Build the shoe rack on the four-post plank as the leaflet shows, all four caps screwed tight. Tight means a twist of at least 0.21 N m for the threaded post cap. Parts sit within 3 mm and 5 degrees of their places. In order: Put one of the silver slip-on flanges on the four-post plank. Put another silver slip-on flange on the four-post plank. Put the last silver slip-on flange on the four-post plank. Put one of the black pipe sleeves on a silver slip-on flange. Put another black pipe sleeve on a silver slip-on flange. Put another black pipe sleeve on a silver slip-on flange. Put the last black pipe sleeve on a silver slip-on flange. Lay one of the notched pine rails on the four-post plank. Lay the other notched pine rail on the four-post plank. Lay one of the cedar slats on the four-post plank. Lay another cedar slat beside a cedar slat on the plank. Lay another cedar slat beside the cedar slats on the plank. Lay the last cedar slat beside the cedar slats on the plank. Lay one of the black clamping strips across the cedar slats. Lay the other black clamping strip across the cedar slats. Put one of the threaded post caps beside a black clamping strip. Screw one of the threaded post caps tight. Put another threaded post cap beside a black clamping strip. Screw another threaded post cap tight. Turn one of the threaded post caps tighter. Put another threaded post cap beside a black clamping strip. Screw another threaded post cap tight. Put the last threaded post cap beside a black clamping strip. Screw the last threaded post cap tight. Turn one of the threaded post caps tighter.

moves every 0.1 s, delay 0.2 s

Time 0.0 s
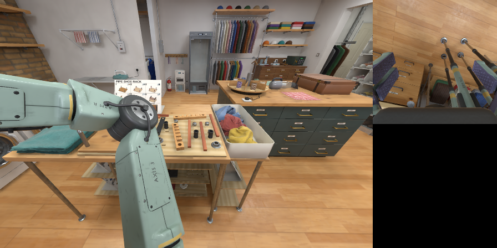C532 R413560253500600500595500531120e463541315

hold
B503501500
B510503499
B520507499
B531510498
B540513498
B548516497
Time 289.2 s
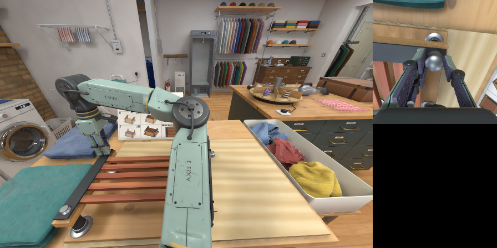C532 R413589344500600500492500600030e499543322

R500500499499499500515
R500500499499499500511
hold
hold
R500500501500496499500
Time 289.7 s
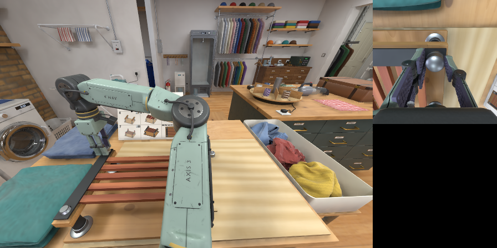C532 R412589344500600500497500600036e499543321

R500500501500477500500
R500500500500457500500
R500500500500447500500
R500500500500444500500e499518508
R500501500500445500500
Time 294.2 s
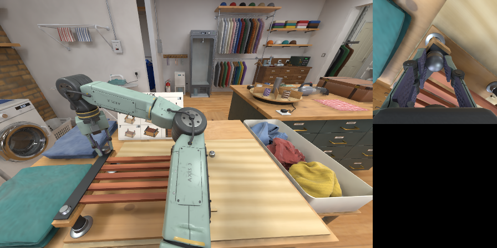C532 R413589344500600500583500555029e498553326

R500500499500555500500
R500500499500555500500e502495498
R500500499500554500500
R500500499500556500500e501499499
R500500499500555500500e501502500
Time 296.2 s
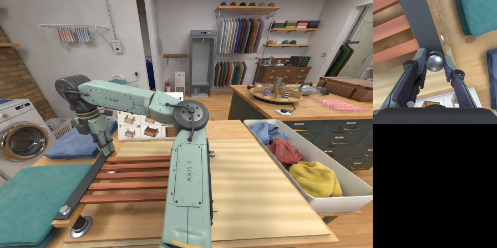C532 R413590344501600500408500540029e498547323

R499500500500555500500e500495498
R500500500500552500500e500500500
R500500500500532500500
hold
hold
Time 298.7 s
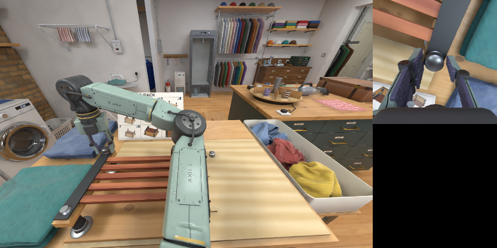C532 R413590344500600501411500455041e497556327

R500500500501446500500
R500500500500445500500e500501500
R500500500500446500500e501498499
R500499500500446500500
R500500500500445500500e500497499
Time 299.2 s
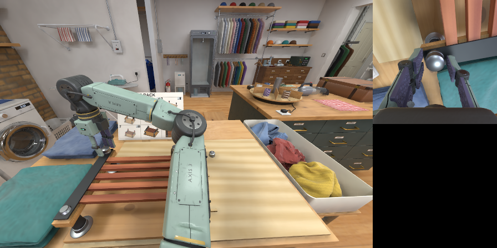C532 R413590344499600500493500400041e498556327

R500501500500444500500
R500499499500445500500e500500500
R500500500500445500500e500498499
R500500500500445500500
R500500500500445500500e500500500
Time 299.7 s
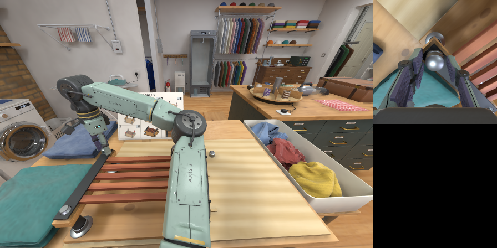C532 R413590343499600499582500443040e498556327

R500501500500444500500e500497499
R500500500500445500500
R500500500500445500500e499500500
R500500500500445500500e500497499
R500500500501445500500
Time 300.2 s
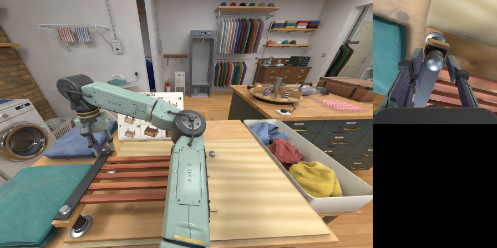C532 R413590344500600499591501542041e497556327

R500501500500458500500
R500501500500479500500
hold
hold
hold
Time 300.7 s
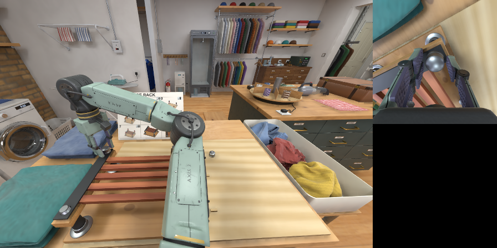C532 R413590344500600499542500591041e497558328

R500500500500500500460
hold
hold
hold
hold
hold
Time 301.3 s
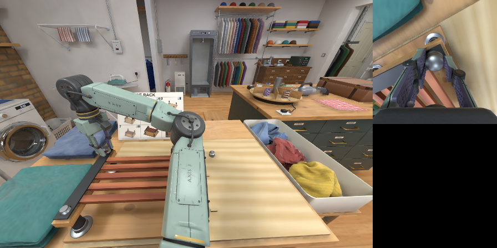C532 R413590344500600500543500591030e497558328

hold
hold
R499500499500513500500
R500500499500535500500
R500500499499550500500
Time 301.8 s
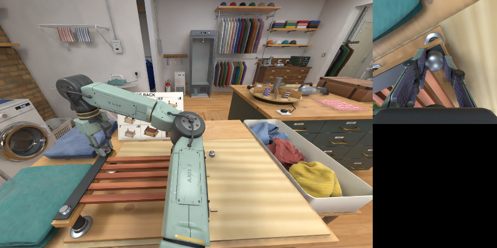C532 R413590344500600500544500590030e497558328

R499500499499555500500
R499500499500556500500
R499500499500555500500
R499500499500555500500e504482492
R499500500500556500500
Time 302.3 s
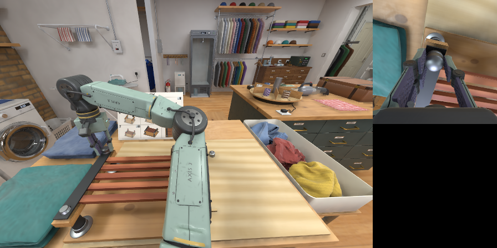C532 R413590344500600499599500517030e498552326

R499500500500555500500e502494497
R499500500500555500500e501499499
R499500500500555500500e500503501
R499500500500556500500e501501500
R499500500500556500500e501500500
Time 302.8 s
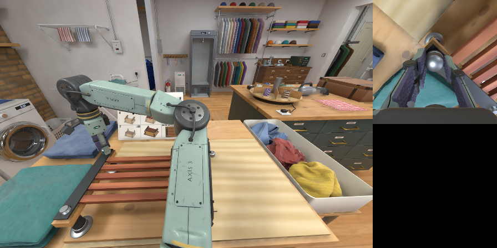C532 R413590343500600500565500424030e499547323

R499500500500556500500e500500500
R499500500500555500500e500500500
R500500500500555500500e500501501
R500500500500554500500
R500500500500556500500e499501500
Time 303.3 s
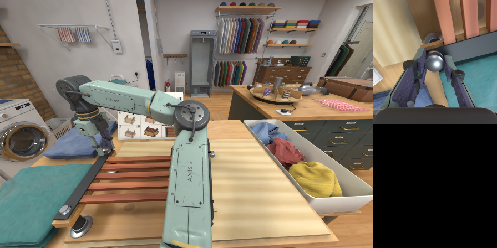C532 R413590343499600500466500406030e499547323

R499500500500555500500
R499500500500555500500e498501501
R499500500500555500500e498501501
R499500500500555500500e498499500
R500500500500555500500e498500500
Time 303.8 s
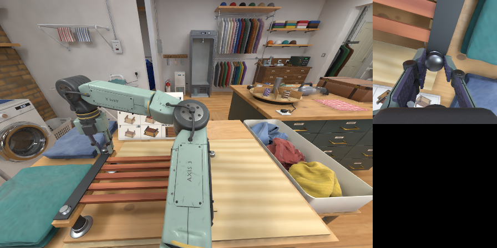C532 R412590344500600501401500483030e499547323

R500500500500556500500e499501501
R500500499500555500500e498501501
R499500499500555500500
R499500499500555500500
R499500499500555500500e500487493
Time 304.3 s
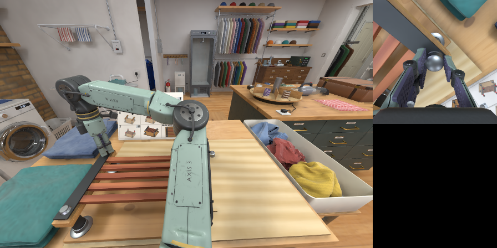C532 R413590344501600500436500577030e499547323

R499500499499542500500
R499500499499521500500
hold
hold
R499500499500500500525
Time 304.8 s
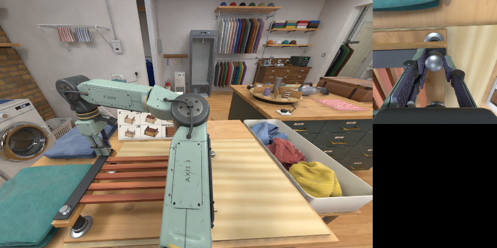C532 R413590344501600500500500600030e499541320

hold
R499500499499499500500
hold
hold
hold
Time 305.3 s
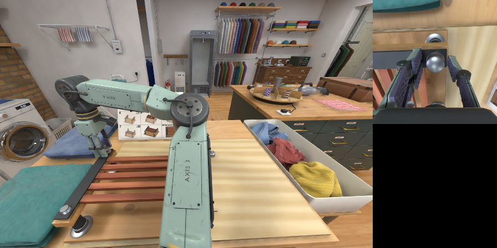C532 R412590343501600500500500600048e498541320

R501498501
R502489501
R506480501500497500500
R524477503500487500500
R543480508500476500500
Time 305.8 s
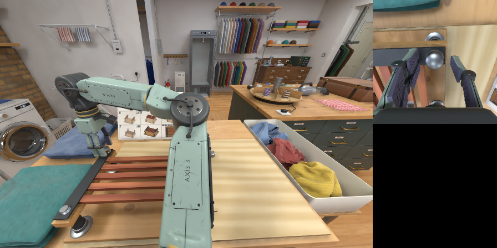C532 R413587344501600499499501600055e499541320

R554489511500471500500
R558497513500468500500
R559501514500467500500e546520496
R558502514500467500500e542522495
R557501514500468499500e538520492
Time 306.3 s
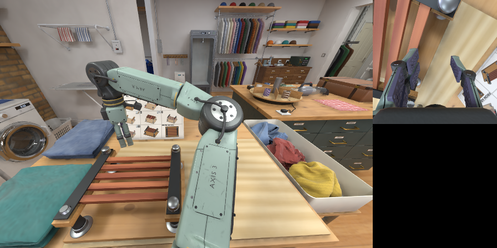C532 R439580349500600500452500588055e517542317

R558500513500468499500
R560500512499467499500e537509481
R560501511499467499500e535502476
R558501511500467499500e532499474
R557501512500468500500e528502477
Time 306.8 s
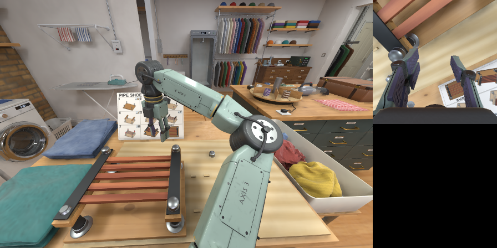C532 R470581356500600500410500545055e539552311

R556501513500468500500e523499477
R556502512500467499500e521501478
R557503511500468499500e518500479
R558505511500468500500e517502480
R556511511500468500500e515502481
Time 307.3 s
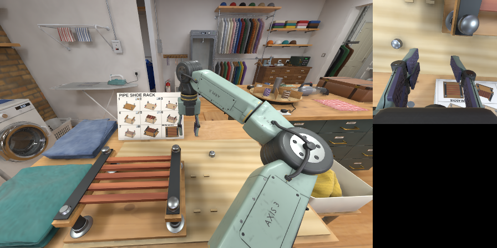C532 R502581362500600500401500484055e554552298

R552520511500471499500e514509486
R541534510501477499500e514515490
R528545508501484500500e513513489
R513546504500491499500e509513494
R503541502500497499500
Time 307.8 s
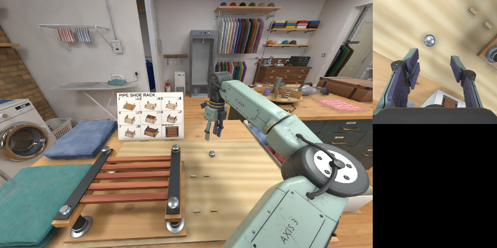C532 R529593368499600500421499438055e563556289

R498531501
R499520501
R499510500
hold
R500500500
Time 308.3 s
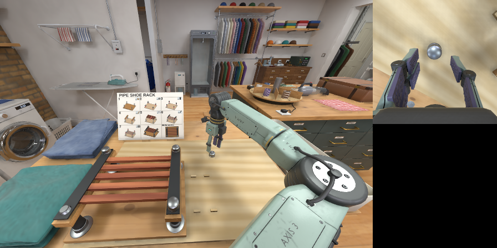C532 R531611369500600500425500434055e566564287

hold
R500502500
R501508500
R502516500
R501519500
R499519500
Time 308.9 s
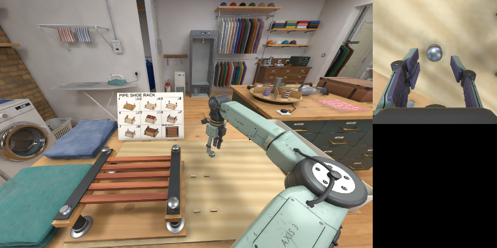C532 R531613369500600500424500434055e567565287

R499515500
R500509500
R500504499
hold
R500500500
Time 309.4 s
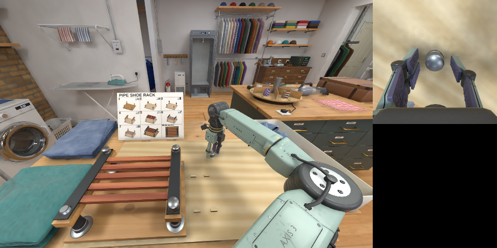C532 R531621369500600500425500434055e568569287

hold
R500500500500500500460
R500500500500500500460
R500500500500500500460
R500500500500500500460
R500500500500500500460
R500500500500500500467
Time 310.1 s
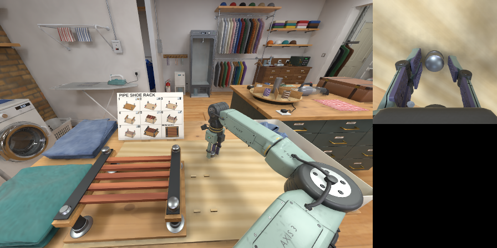C532 R531621369500600500425500434042e568569287

hold
hold
R500498500
R500489499
R501476499
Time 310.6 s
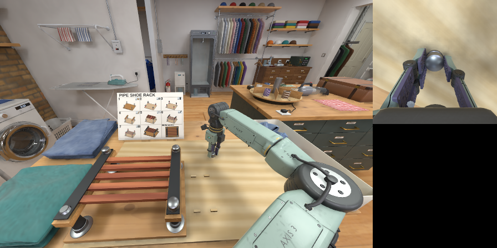C532 R531621369500600500425500434030e568569287

R501461500
R501451501
R499456501
R498469500500499500500
R499485500
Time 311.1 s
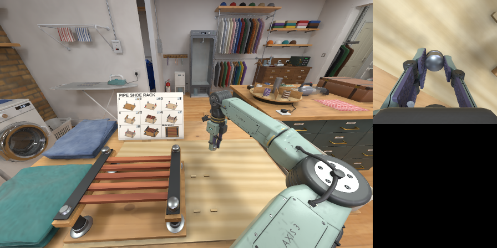C532 R531606369500600500424500434029e566561287

hold
hold
hold
hold
R498489498500498500500
R494477495500494500500
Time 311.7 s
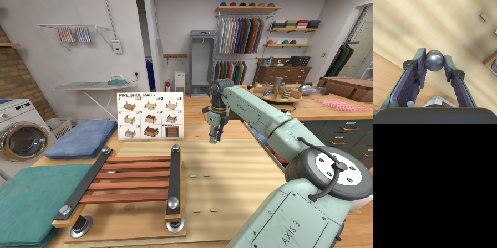C532 R531597369500600500425500434029e564557287

R483470488500483500500
R471470480500471500500
R461477472500461500500
R457487468499456500500
R455495468499454500500e498498501
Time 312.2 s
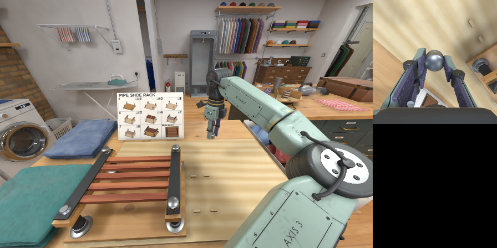C532 R524586364500600501444500417029e562553287

R454499469499454500500e496494502
R453498468499453501500e495499508
R453497467499453501500e493506515
R453499467499453500500e490497512
R453501468499453500500e487494514
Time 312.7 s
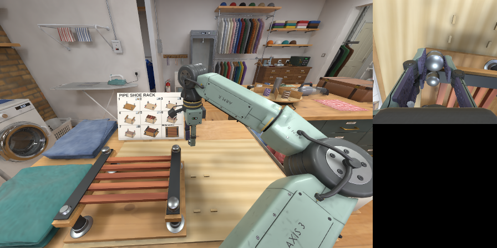C532 R499582347500600501526501403029e561551288

R454500468499453501500e484501521
R454498468499452501500
R453498468499452500500
R452499468499453500500e470497528
R453499469499454500500e469488521
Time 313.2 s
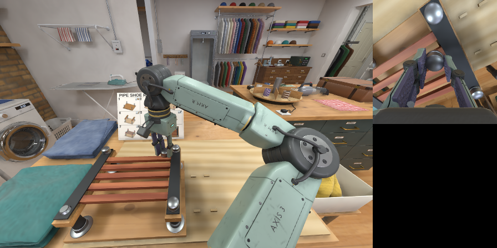C532 R474581329500600501591500459029e553551298

R454498469499453501500e463495526
R454500469499453501500e458504531
R454501469499453501500e452506531
R454500468500454501500
R454499468500454501500
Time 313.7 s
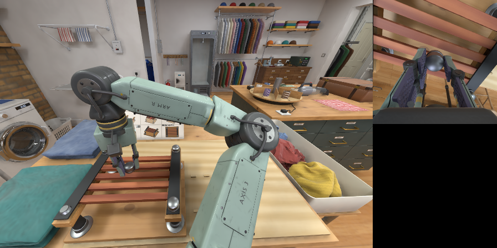C532 R449580312501600500589500545029e534550313

R453500468500454500500
R455501470500456500500
R461505473500461501500e448507509
R470509479499470501500e461508505
R483513488499482501500
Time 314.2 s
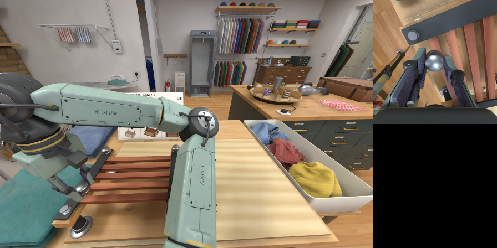C532 R424581295501600500523499597029e501553326

R493513496500493501500
R498509500500498500500
R500503500
hold
hold
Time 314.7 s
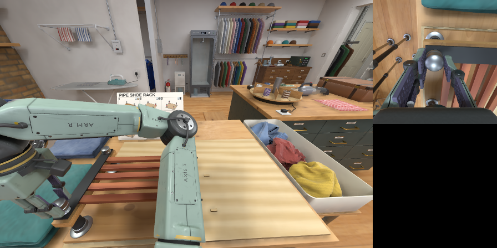C532 R415586289500600500491500600029e490557328

R501501501
R501504501
R500505500
R500504500
R500504500
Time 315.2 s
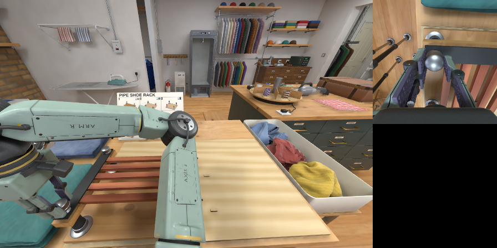C532 R415587289500600500492500600029e490557328

R500504501
hold
hold
R500501500500524501500
R500501500500548501500
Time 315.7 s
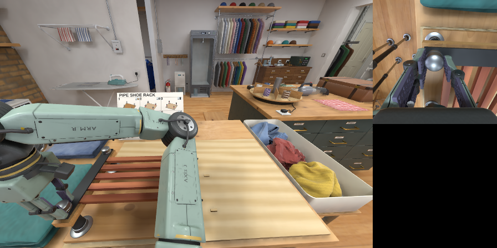C532 R415589289500600500492500600029e490558328

R500501500500558500500e517467487
R500501500500558500500e512470486
R500501500500557500500e507484492
R500501500500558500500e501496498
R500501500500557500500e498503501
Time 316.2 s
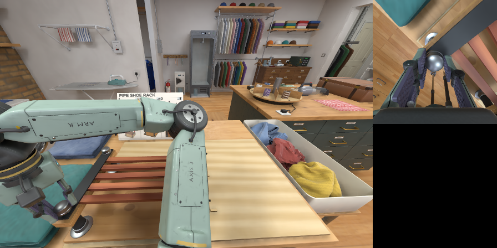C532 R415589289500600500573500569029e496547324

R499501500500557500500e499500500
R499501500500558500500e500496498
R499501500500558500500e499498499
R500501500500558500500e498504502
R500501500500558500500e500501500
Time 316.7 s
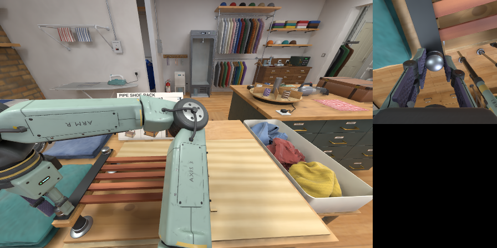C532 R415589288500600500595500468029e497545323

R500501500500558500500e500499499
R500501501500558500500e500501501
R500500501499558500500e500503502
R500500501500557500500e499503502
R500500501500558500500e501499499
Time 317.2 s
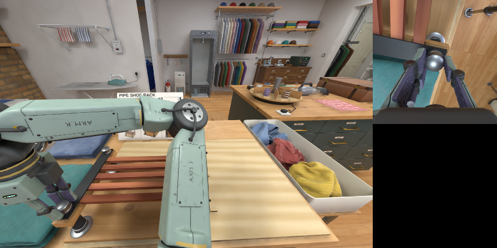C532 R415589289500600500515500401029e496546323

R500500501500558500500e502498499
R500500501500558500500e501500500
R500500501500558500500e499502501
R500500501500557500500e501499499
R500500501500557500500e502498499
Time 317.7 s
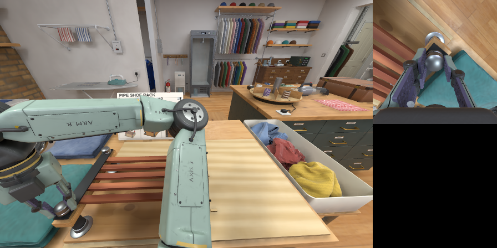C532 R415589289500600500419500441029e497546323

R501500500500559500500e500502501
R501500500500558500500e504494497
R501500500500557500500e504492496
R501500500500554500500e506488493
R500500500500533500500
